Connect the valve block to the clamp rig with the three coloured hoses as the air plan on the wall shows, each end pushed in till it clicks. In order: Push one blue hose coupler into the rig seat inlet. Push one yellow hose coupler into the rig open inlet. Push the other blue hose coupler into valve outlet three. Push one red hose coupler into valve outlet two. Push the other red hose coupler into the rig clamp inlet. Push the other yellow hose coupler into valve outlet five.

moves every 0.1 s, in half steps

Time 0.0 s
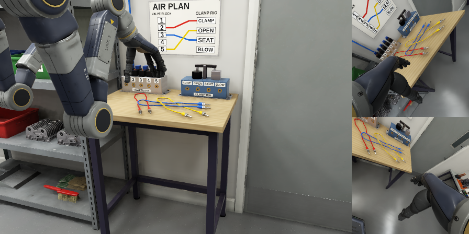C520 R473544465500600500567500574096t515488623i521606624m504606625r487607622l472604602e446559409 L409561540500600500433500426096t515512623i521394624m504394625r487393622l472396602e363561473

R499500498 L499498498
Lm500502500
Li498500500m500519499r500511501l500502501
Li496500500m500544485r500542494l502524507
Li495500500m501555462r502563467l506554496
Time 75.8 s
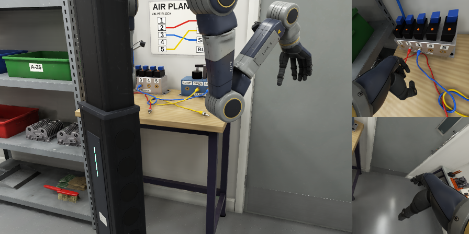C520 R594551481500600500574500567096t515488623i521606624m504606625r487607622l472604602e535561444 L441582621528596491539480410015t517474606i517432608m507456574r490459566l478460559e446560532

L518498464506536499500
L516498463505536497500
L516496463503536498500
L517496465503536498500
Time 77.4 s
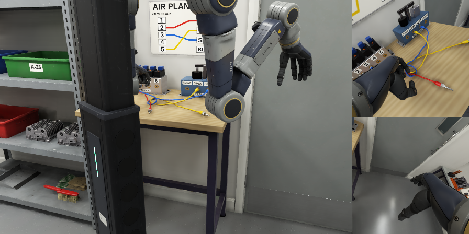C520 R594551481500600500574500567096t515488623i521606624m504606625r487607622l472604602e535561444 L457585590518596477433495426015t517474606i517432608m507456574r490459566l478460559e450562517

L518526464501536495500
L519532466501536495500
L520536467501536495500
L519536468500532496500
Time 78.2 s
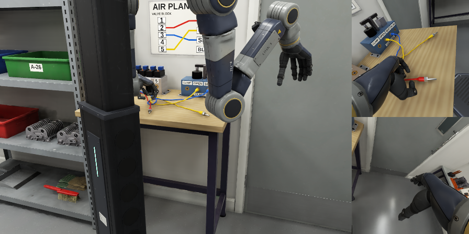C520 R594551481500600500574500567096t515488623i521606624m504606625r487607622l472604602e535561444 L464597579513595472409500458015t517474606i517432608m507456574r490459566l478460559e451563514

hold
hold
hold
L498500501
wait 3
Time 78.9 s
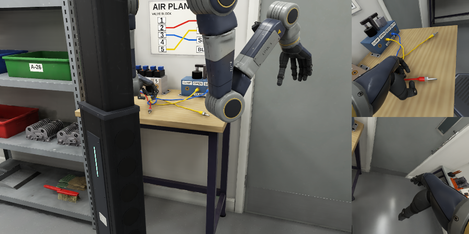C520 R594551481500600500574500567096t515488623i521606624m504606625r487607622l472604602e535561444 L464597579513595472409500458015t517474606i517432608m507456574r490459566l478460559e451563514

L502512487500504500500
L506528475500508500500
L509536472500510500500
L509538472500510500500
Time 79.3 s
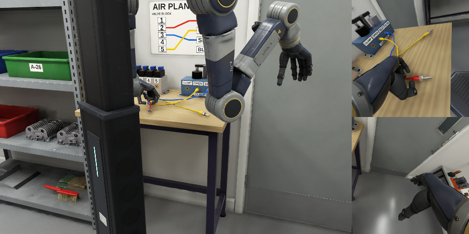C520 R594551481500600500574500567096t515488623i521606624m504606625r487607622l472604602e535561444 L465603574511595471407500464015t517474606i517432608m507456574r490459566l478460559e452563511

L506536475
L505532481500502500500
L504526486500502500500
L501518490
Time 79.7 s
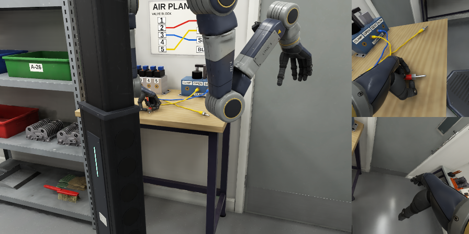C520 R594551481500600500574500567096t515488623i521606624m504606625r487607622l472604602e535561444 L467610571511595471406500466015t517474606i517432608m507456574r490459566l478460559e454562507

hold
hold
Lt501496500i500505500
Lt500495500
Lt500496500i500505500
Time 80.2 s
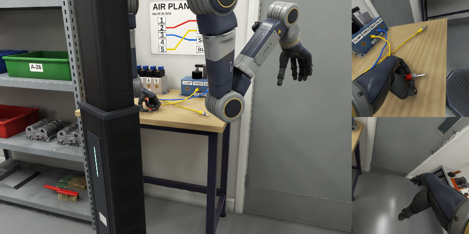C520 R594551481500600500574500567096t515488623i521606624m504606625r487607622l472604602e535561444 L467610570511595471406500466010t517471606i517436608m507456574r490459566l478460559e454562507

Lt500498500i501505500
Lt500503500i501505500
Lt500501499i500502499
Lt501497498i501504497m500500498r500500498l501500499
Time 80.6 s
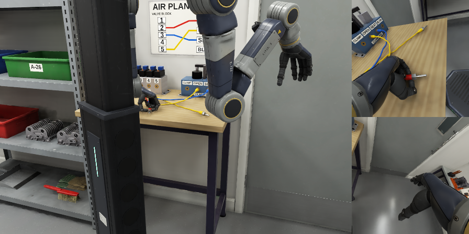C520 R594551481500600500574500567096t515488623i521606624m504606625r487607622l472604602e535561444 L467610570511595471406500466009t517472606i518439608m507456574r490459566l478460559e454562507

Lt501492497i501506496m500500497r500500497l501500497
Lt501494498i501504498m500500497
Lt501494498i501506498m500500497r500500497l500500498
Lm500500497r500500497l500500498
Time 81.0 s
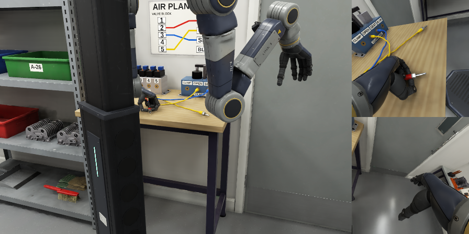C520 R594551481500600500574500567096t515488623i521606624m504606625r487607622l472604602e535561444 L467610570511595471406500466005t518468606i519441607m507456570r490459563l479460556e454562507

L498496501t501494498i501506498m500500497l500500498
L498490501i501507498m500500497r500500497l501499498
L500482500t500494497m500500497l501499498
L500476500i501507497m500500497r500499497l500499498
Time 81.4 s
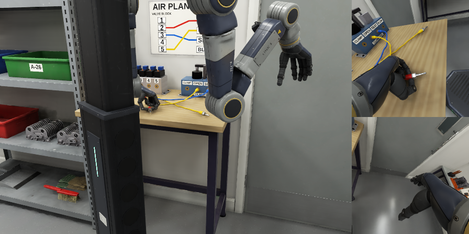C520 R594551481500600500574500567096t515488623i521606624m504606625r487607622l472604602e535561444 L467608571511595471406500466004t518468606i519441608m507456566r490459560l479460554e454562507

L499484498t500493496m500500497l500500498
L499494498i501508496r500499498l500499498
Lm500499498
Lr499499498l500499499
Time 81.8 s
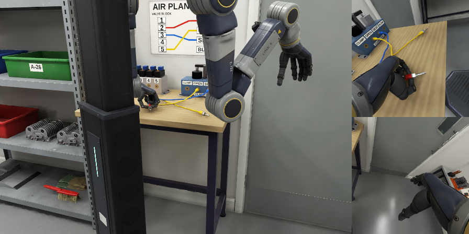C520 R594551481500600500574500567096t515488623i521606624m504606625r487607622l472604602e535561444 L467606571511595471406500466004t518467606i518441608m507456563r490458557l479459551e454562507

L502498499t501491495i502510495m500499500r499499499
L509486499500494500500t502484491i504516490m500500501l500500501
L521474500501486502500t502479487i504520486l500500501
L530470499499478503500t502479487i504520487r500499500
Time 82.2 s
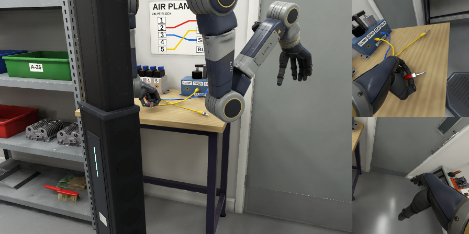C520 R594551481500600500574500567096t515488623i521606624m504606625r487607622l472604602e535561444 L469603571512595471408500461003t518467606i518442607m507455564r490458556l478458552e454562505

L534470499499470503500t503477486i505522486m500500499
L538474501499464503500l500500499e519492461
L538480501499462503500
L539484503499464503500r500500499
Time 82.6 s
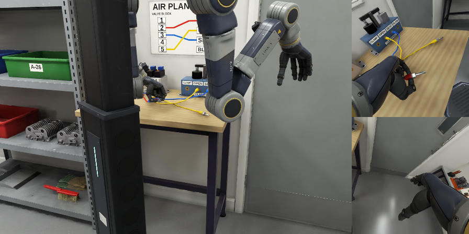C520 R594551481500600500574500567096t515488623i521606624m504606625r487607622l472604602e535561444 L477598572516595474421497439003t518466606i518442607m507455563r490457556l478458551e458561497

L540488502499464503500
L536492502499464503500
L535494500499464503500
L533496501498464501500
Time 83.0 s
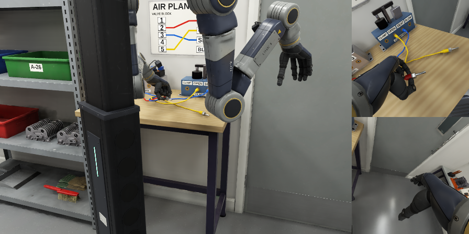C520 R594551481500600500574500567096t515488623i521606624m504606625r487607622l472604602e535561444 L486596572521595478441494420003t518466606i518442608m507455563r490457556l478458551e459558489

L532496502497464502500
L533496504497464502500
L532496507499464503500
L528496512499464503500
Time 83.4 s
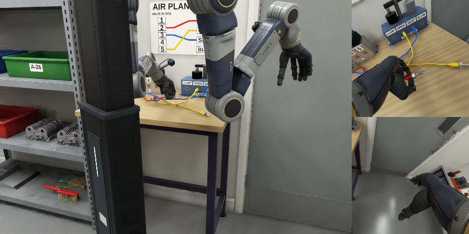C520 R594551481500600500574500567096t515488623i521606624m504606625r487607622l472604602e535561444 L494596574525595482465491407003t518466606i518442608m507455563r490457556l478458551e460556484

L524496514497464502500
L523498519496464500500e505504509
L520500523497464499500
L517500525496462500500
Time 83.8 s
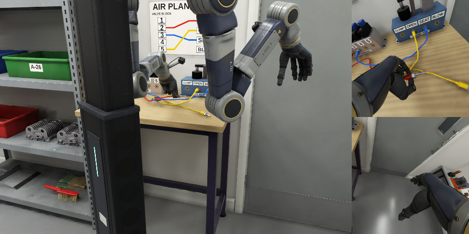C520 R594551481500600500574500567096t515488623i521606624m504606625r487607622l472604602e535561444 L499595579528595487492488401003t518466606i518442608m507455563r490457556l478458551e461557486

L515500526496462500500
L512500528498464501500
L510500529497464499500
L506500531495464499500
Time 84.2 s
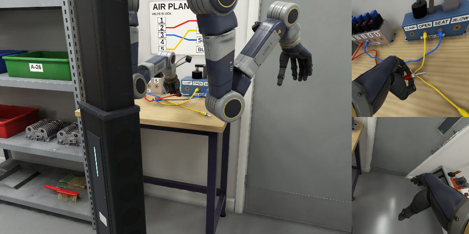C520 R594551481500600500574500567096t515488623i521606624m504606625r487607622l472604602e535561444 L503595585531595492520486403003t518466606i518442608m507455563r490457556l478458551e457560494

L505500532496464500500
L502500531497462499500
L499502531496462498500
L500502532496464498500
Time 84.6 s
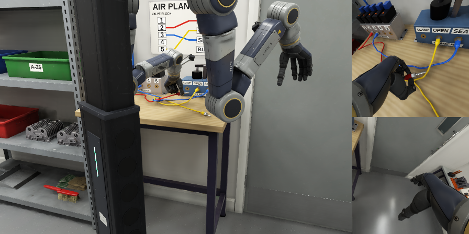C520 R594551481500600500574500567096t515488623i521606624m504606625r487607622l472604602e535561444 L504596593533595498546483413003t518466606i518442608m507455563r490457556l478458551e445562515

L501502534496464498500
L506500534496464498500
L508500533496464498500
L506502534496464498500e513480569
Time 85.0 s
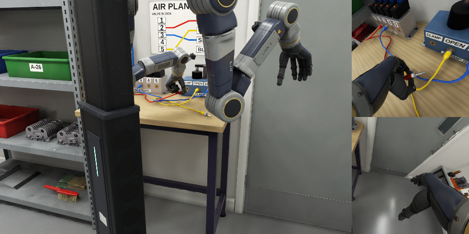C520 R594551481500600500574500567096t515488623i521606624m504606625r487607622l472604602e535561444 L505597601533594505568480430003t518466606i518442608m507455563r490457556l478458551e443559534

L504504535496464498500e518480563
L506502538498464497500e524480558
L510502541498464497500
L511504542498464497500
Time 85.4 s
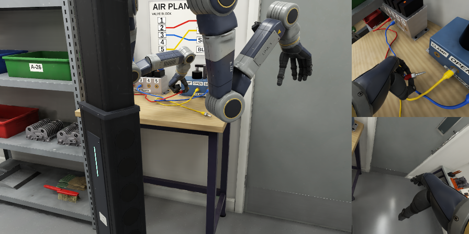C520 R594551481500600500574500567096t515488623i521606624m504606625r487607622l472604602e535561444 L506598610533594512584477452002t518466606i518442608m507455563r490457556l478458551e448554547

L511504542498466497500
L511504535498474497500
L509502527499484498500
L504500514
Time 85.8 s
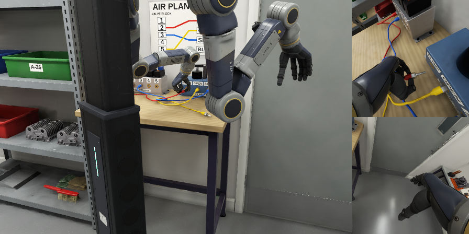C520 R594551481500600500574500567096t515488623i521606624m504606625r487607622l472604602e535561444 L509599619532593518592474470002t518466606i518442608m507455563r490457556l478458551e455550555

hold
hold
hold
hold
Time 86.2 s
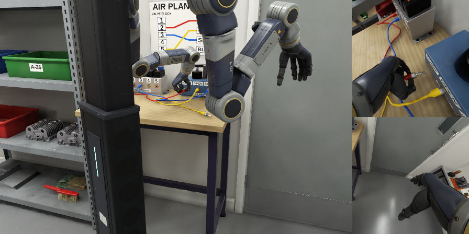C520 R594551481500600500574500567096t515488623i521606624m504606625r487607622l472604602e535561444 L509599619532593518592474470002t517466606i518442608m507455563r490457556l478458551e455549556

L502498499500498500500
L501500497497492502500
L501500497494484501500
L499498498490478503500
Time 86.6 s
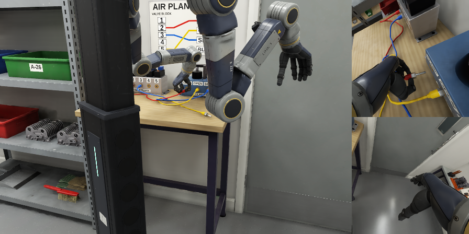C520 R594551481500600500574500567096t515488623i521606624m504606625r487607622l472604602e535561444 L509600619529594517594474479002t517466606i518442608m507455563r490457556l478458551e457548557

L501498497489476504500
L502498496490478503500
L501498497492482502500
L498498497494490501500
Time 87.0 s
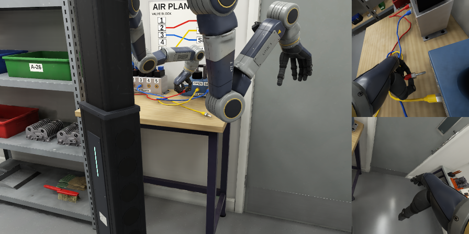C520 R594551481500600500574500567096t515488623i521606624m504606625r487607622l472604602e535561444 L510600619525596514597476495002t517466606i518442608m507455563r490457556l478458551e463545560

hold
hold
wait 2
L501498502
L503498505
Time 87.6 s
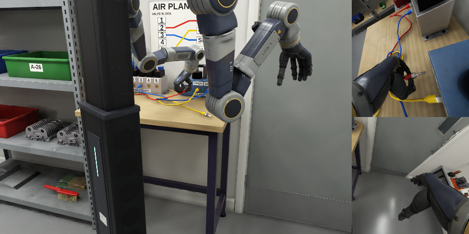C520 R594551481500600500574500567096t515488623i521606624m504606625r487607622l472604602e535561444 L509600619525596514597476495002t517466606i518442608m507455563r490457556l478458551e464544561

L504498507500498500500
L505498509
L505498509
L502500508
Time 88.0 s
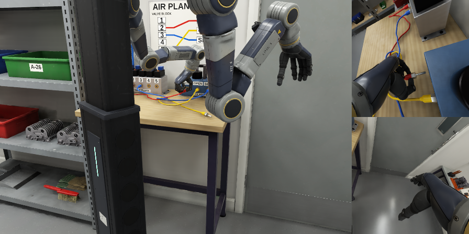C520 R594551481500600500574500567096t515488623i521606624m504606625r487607622l472604602e535561444 L511600621525596514597476496002t517466606i518442608m507455563r490457556l478458551e466543562

L502498508
L502496508
L502498508
L502498508
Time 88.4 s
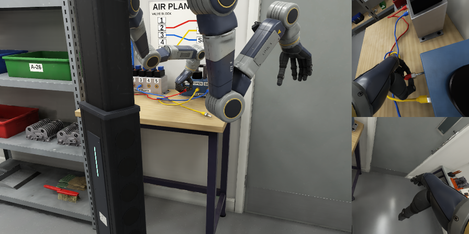C520 R594551481500600500574500567096t515488623i521606624m504606625r487607622l472604602e535561444 L511600623525596514597476496002t517466606i518442608m507455563r490457556l478458551e467541564

L502496508
L502498508
hold
L500498500
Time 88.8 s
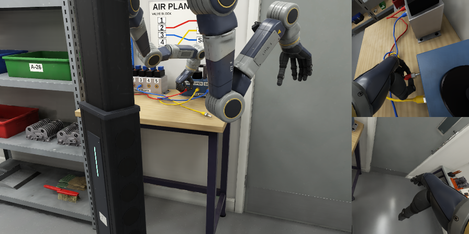C520 R594551481500600500574500567096t515488623i521606624m504606625r487607622l472604602e535561444 L512600625525596514597476496002t517466606i518442608m507455563r490457556l478458551e469540565

hold
hold
hold
L501500502
L502500508
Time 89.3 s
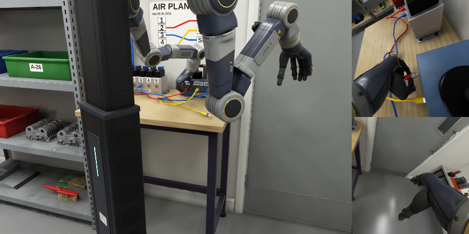C520 R594551481500600500574500567096t515488623i521606624m504606625r487607622l472604602e535561444 L512600626524596514597476496002t517466606i518442608m507455563r490457556l478458551e469539565

L504498514
L507496519
L510496522
L510496522
